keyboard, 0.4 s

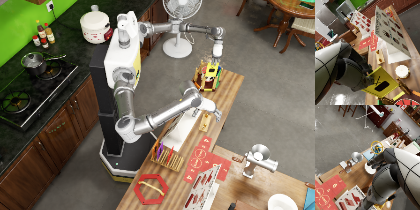R 264 1255 877, 0 100 0, 99 0 -13, 104, tips 9 -10 133, 25 112 135, 6 113 135, -11 113 131. L 439 1582 1585, 0 100 -8, 11 8 99, 0, tips 17 -41 134, 25 -58 136, 6 -56 135, -11 -47 60. Base. Camera 1898, 1 80 60, 100 -1 0

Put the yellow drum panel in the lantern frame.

L> f9 s3
